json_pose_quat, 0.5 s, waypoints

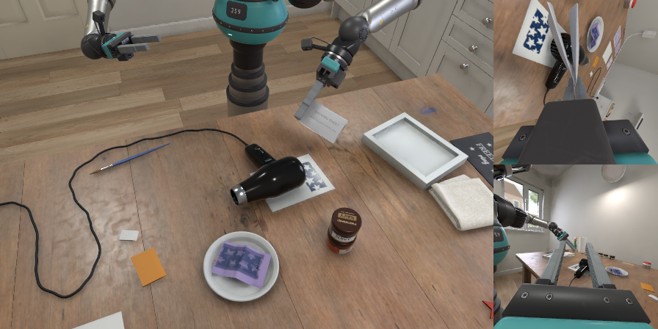R 339 -117 233, 0 95 31, 100 0 1, 40. L 348 309 162, 75 -22 -62, 65 11 75, 2. Camera 1024 499 744, -60 -29 -74, -45 89 1
{"right": {"position": [0.339, -0.117, 0.233], "rotation": [0.572, -0.413, -0.416, -0.574], "gripper": 0.040}, "left": {"position": [0.348, 0.309, 0.162], "rotation": [0.386, 0.633, 0.638, 0.207], "gripper": 0.002}}

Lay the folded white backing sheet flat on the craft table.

{"left": {"position": [0.338, 0.390, 0.079], "rotation": [0.357, 0.611, 0.619, 0.339], "gripper": 0.000}}
